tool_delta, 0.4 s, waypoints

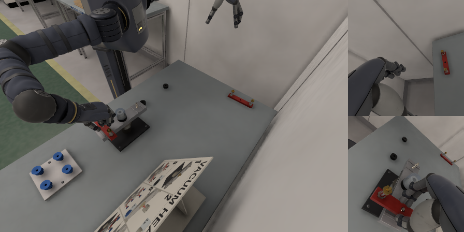R -236 465 320, 0 100 0, 67 0 74, 19, tips 16 29 124, 23 63 125, 6 63 125, -10 43 56, -22 41 51. L 209 274 717, 0 100 0, -97 0 23, 96, tips 15 12 123, 21 -106 124, 4 -106 125, -13 -107 122, -28 -104 102. Base. Camera 587, 2 78 62, 100 -3 0

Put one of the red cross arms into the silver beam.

R500501502500500500485t502517495i499490497m500494498r499500500l501499501 L500500500
